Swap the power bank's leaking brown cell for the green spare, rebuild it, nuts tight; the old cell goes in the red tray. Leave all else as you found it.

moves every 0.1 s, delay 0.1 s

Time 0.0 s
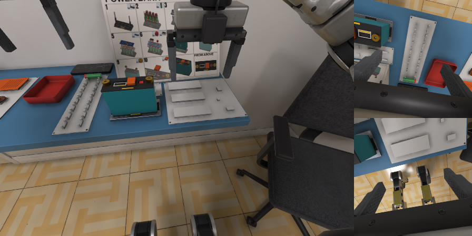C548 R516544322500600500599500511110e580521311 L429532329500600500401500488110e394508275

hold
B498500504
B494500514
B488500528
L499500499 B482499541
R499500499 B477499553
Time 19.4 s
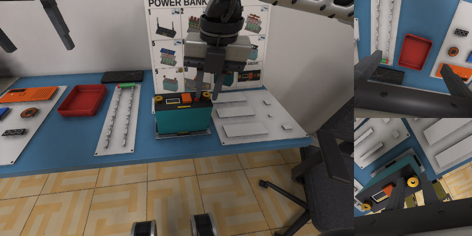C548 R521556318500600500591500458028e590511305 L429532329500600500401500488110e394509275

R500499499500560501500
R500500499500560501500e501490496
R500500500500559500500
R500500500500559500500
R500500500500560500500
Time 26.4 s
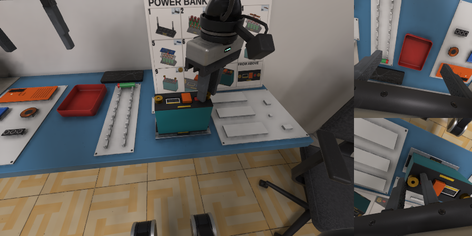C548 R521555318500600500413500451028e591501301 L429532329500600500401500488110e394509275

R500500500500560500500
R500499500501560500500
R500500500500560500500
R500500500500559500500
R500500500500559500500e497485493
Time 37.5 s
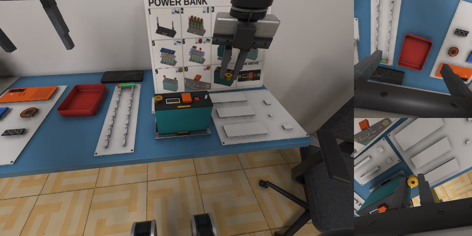C548 R539550334500600500591500459019e600512299 L429532329500600500401500488110e394509275

R527503524500556500500e508497493
R526504523501555500500e506498495
R523510520501555500500
R519516517501556500500
R514525512500556500500
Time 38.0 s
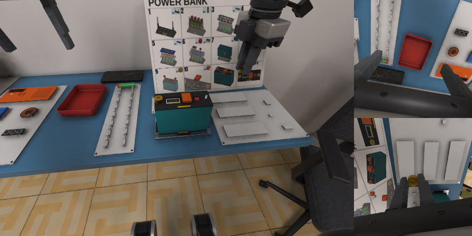C548 R551555346500600500511500401019e603512297 L429532329500600500401500488110e394508275

R510532508500556500500
R505538505500556500500
R502540503500553500500
R501535501501543500500
R501527500501531500500
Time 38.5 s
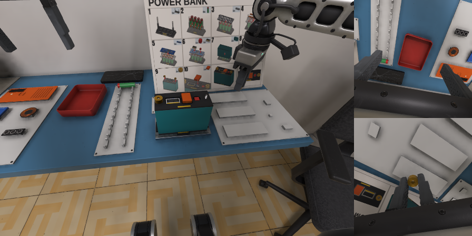C548 R555574349500600500425500434019e605519297 L429532329500600500401500488110e394508275

R500519500500517500500
R500514500500507500500
R500507500
hold
hold
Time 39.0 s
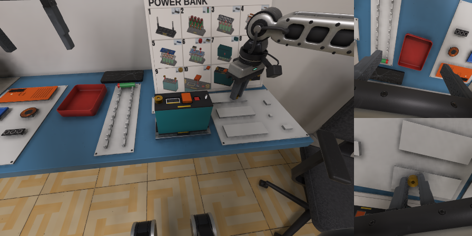C548 R555580349500600500415500447019e605521297 L429532329500600500401500488110e394508275

R500500500500500500515
R500500500500500500513
hold
hold
R500494500500501500500
R500484500500503500500
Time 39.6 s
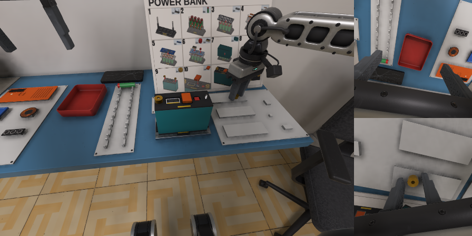C548 R555579348500600500415500447032e605521297 L429532329500600500401500488110e394508275

R500469500500505500500
R499456500500507500500
R493449497500510500500
R483449491499512500500
R472457485500514500500e485476504
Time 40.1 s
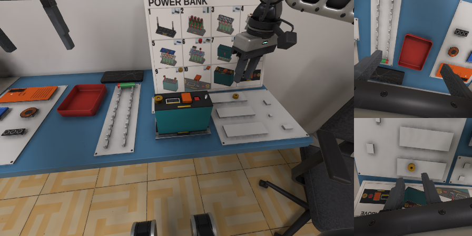C548 R551557347500600500408500461032e603513297 L429532329500600500401500488110e394508275

R461470479500515500500e482478506
R453484475500514500500e478483509
R450494474500513500500
R449499473499513500500
R449500473499513501500
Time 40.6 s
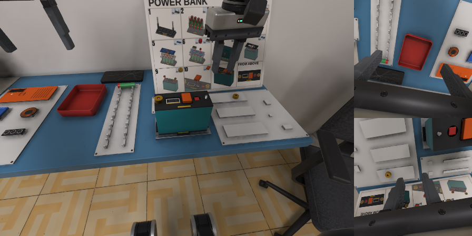C548 R527548334500600500401500485032e591504302 L429532329500600500401500488110e394509275

R448501473500513501500
R448501473500513500500
R450501473500512500500
R452500474500512501500e461486503
R460500479500510501500
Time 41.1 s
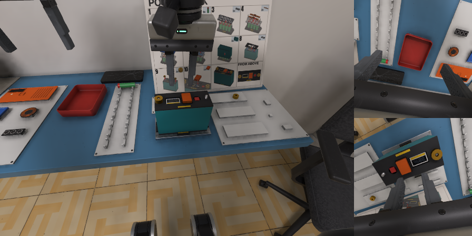C548 R500549319500600500400500509032e571498306 L429532329500600500401500488110e394509275

R471500485500507500500
R483500492500504501500
hold
R499500499
hold
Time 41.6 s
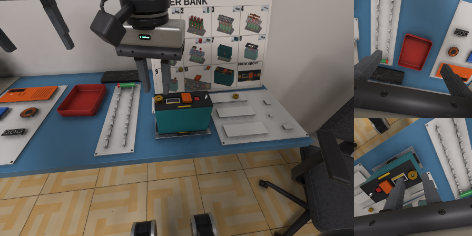C548 R492549315500600500401500516032e563496306 L429532329500600500401500488110e394508275

hold
R501502500500512500496
R501505500500526500500
R500507500500538500500
R500509500500545500500
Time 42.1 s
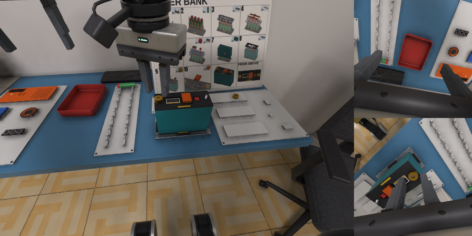C548 R492550315500600500408500540028e564495306 L429532329500600500401500488110e394508275

R500510500500548500500
R500510500500547500500
R500509500500539500500
R500507500500528500500
R500504500500515500500
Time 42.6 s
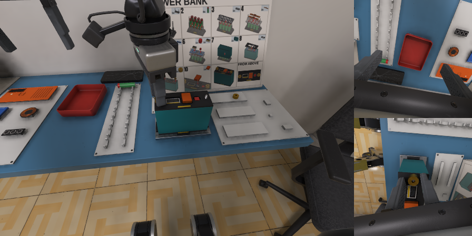C548 R492555315500600500468500595028e562491304 L429532329500600500401500488110e394509275

hold
hold
R500500500499475500472
R500500500499451500500
R501501500500441500500
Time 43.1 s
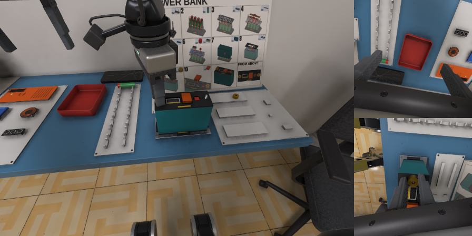C548 R492555315500600500441500581018e563494305 L429532329500600500401500488110e394509275

R501501500500440500500
R500501500500440500500
R500501500500441500500
R500501500500441500500e501509504
R500501500500440500500
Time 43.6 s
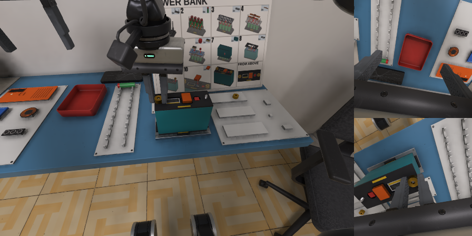C548 R492555315500600500401500484018e564500308 L429532329500600500401500488110e394509275

R500501500500440500500
R500501500500440499500
R499501500500440499500
R499501500500440499500
R499501500500440500500
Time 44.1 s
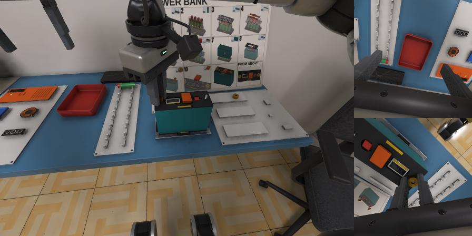C548 R492555315500600500460500408018e564506310 L429532329500600500401500488110e394509275

R499501500500440500500
R499501500500440500500
R499501500500441500500
R499501499500441499500
R499501499500440499500
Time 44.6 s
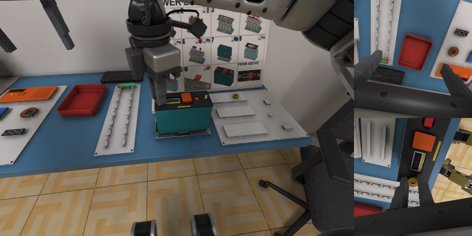C548 R492555315500600501571500430018e563513313 L429532329500600500401500488110e394509275

R499501499499440500500
R500501499499440500500e499505501
R500501499500440499500e500496499
R500501499500440499500e500495499
R500501499499440499500
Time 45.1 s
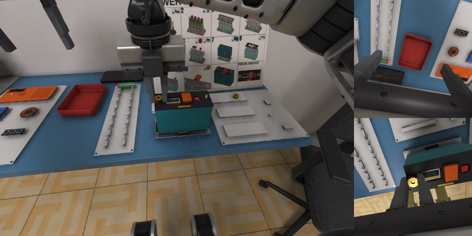C548 R492555315500600501598500522018e563514313 L429532329500600500401500488110e394509275

R500501499499440499500
R500501499500440499500
R500501499500444499500
R501501500500465499500
R501501500500487499500
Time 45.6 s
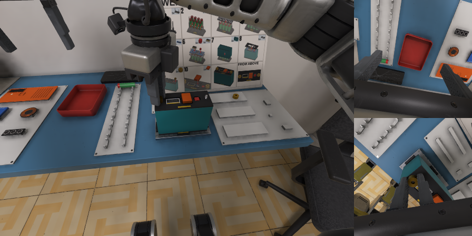C548 R492555315500600500528500596017e562517314 L429532329500600500401500488110e394509275

hold
hold
R501501500500525500515e501494499
R501501500500549500511
R501501500500559500500
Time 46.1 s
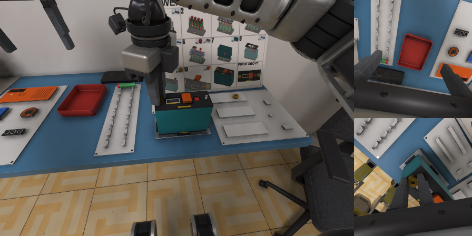C548 R492556315499600500548500588017e562517313 L429532329500600500401500488110e394509275

R501501499500560500500
R500501499500561500500
R500501499500561500500e502489497
R500500500500560500500
R500499501500560500500
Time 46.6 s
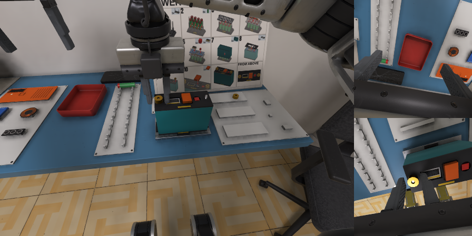C548 R492556315500600500599500486028e563511312 L429532329500600500401500488110e394508275

R500499501500560501500
R500500500500560501500
R500500499500560501500
R500500500500559500500e500487496
R500499500500559500500
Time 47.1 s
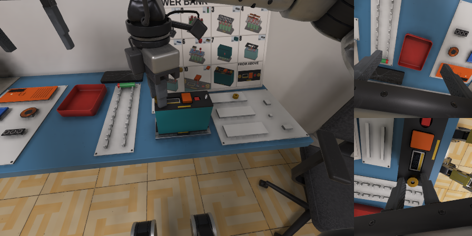C548 R492556315500600500532500405028e564506311 L429532329500600500401500488110e394509275

R500500500500560500500
R500501500500560500500
R500500500500559500500
R500500500500559500500e499486494
R500499500500560500500
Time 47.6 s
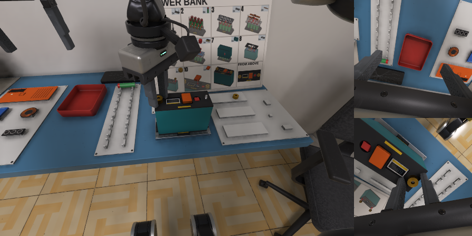C548 R492556315500600500430500428028e564500308 L429532329500600500401500488110e394509275

R500499500501560500500
R500500500501560500500
R500500500500559501500
R500500500500559501500e498484491
R500500500500560500500
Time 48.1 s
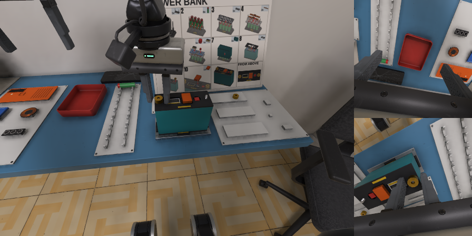C548 R492556315500600500405500530028e563492304 L429532329500600500401500488110e394509275

R500500499500560500500
R500500500500559500500
R500500500500555500500
R500500500500535500500
R500500500500513500500
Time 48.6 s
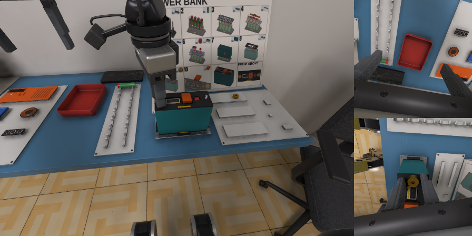C548 R492556315500600500467500594028e561486300 L429532329500600500401500488110e394509275

hold
R500500500500500500500
hold
R500500500500496500487
R500500500500475500500
R500500500500453500500
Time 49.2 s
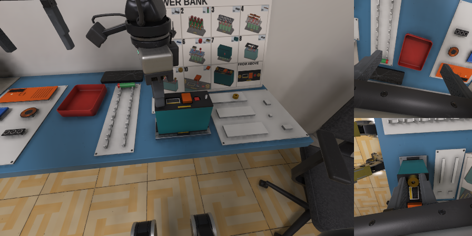C548 R492556315500600500470500595019e561485300 L429532329500600500401500488110e394509275

R500500500500443500500
R500500500500441500500
R500500500500440500500e503513508
R500500500500440500500
R500500500500440500500
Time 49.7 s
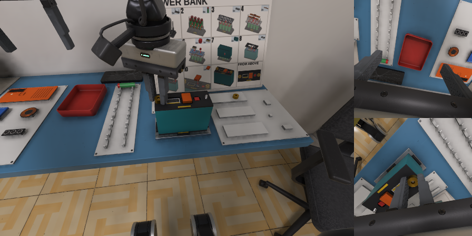C548 R492556315500600500401500516018e563494305 L429532329500600500401500488110e394509275

R500500500500441499500
R500500500500441499500
R500500500500440500500
R500500500499440500500
R500500500499440500500
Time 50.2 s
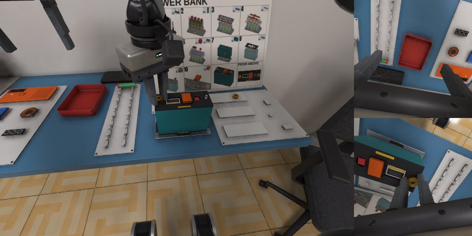C548 R492556315500600500441500419018e564502309 L429532329500600500401500488110e394509275

R500500500500440500500e500509503
R500500500500441500500
R500500500500441500500
R500500500500440500500
R500500500500440500500
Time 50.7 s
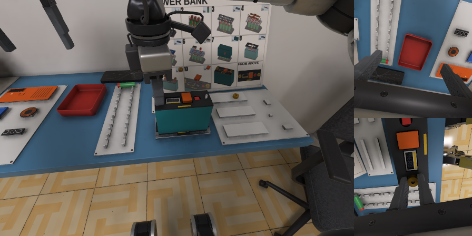C548 R492555315500600500545500411018e564507311 L429532329500600500401500488110e394508275

R500500500500440499500
R500500500500440499500
R500500500500440500500e499506502
R500500500500441500500
R500500500500441500500
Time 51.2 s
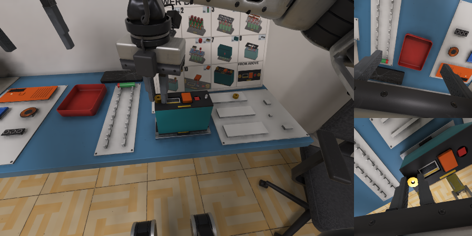C548 R492555315500600500599500489018e563512312 L429532329500600500401500488110e394508275

R500500500500440499500
R500500500500440499500
R500500500500440499500
R500500500500444500500
R500500500500465500500
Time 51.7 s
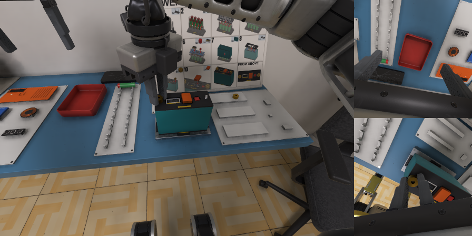C548 R492555315500600500545500589018e562517314 L429532329500600500401500488110e394509275

R500500500500487500500
hold
hold
R500500500500525500510
R500500500500549500500e501491498
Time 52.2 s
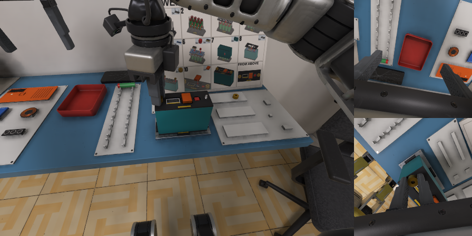C548 R492555315500600500529500596018e562517314 L429532329500600500401500488110e394509275

R500500500500559500500
R500499500500560500500
R500500500499560501500
R500500500500560501500
R500500500500560500500
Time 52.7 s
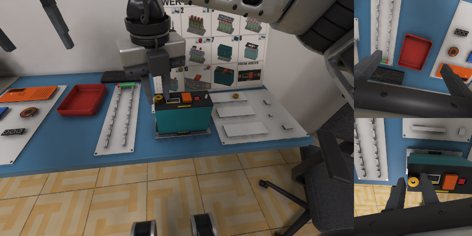C548 R492555315500600500598500519028e563513313 L429532329500600500401500488110e394508275

R500500499500559500500e501488497
R500500500500559500500
R500500500500560500500
R500500500500560501500
R500500500500559501500
